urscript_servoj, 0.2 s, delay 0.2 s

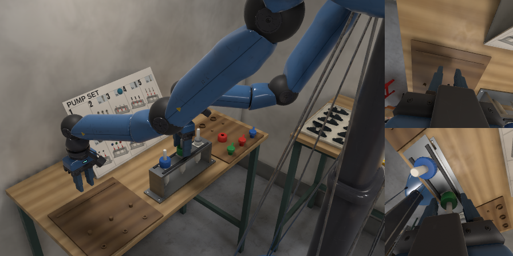R joints -40 17 77 0 -94 -29, 431 82 935, 0 -1 -100, 94 -35 0, 58. L joints 20 32 44 0 -76 -20, 573 394 887, 0 0 -100, 0 -100 0, 30. Torso joints 845. Base. Camera -261 859 1710, 53 -64 -55, -76 -65 2
servoj([-0.7057, 0.2965, 1.3453, -0.0059, -1.6470, -0.5107]) # right
rq_move(98) # right
servoj([0.3487, 0.5607, 0.7731, 0.0024, -1.3329, -0.3533]) # left
rq_move(175) # left
set_torso([0.845])
set_base([0.000, 0.000, 0.0000])

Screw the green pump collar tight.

servoj([-0.7053, 0.2976, 1.3430, -0.0057, -1.6461, -0.5110]) # right
rq_move(120) # right
set_base([0.000, 0.000, -0.0002])
